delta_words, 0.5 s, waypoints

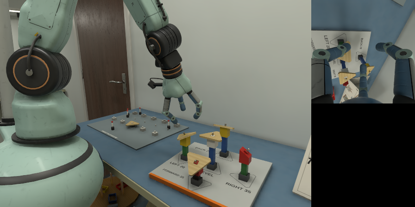R 87 194 645, 26 92 30, 84 -36 40, 63, tips 0 -39 147, 34 20 146, -34 20 147. Base. Camera 348, -1 23 97, 100 4 0

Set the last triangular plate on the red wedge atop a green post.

R left 38 down 25 away 124 tipnear 12 ccw 27 tipright 1 close 1t500500499i500501501m500500500 B500500500
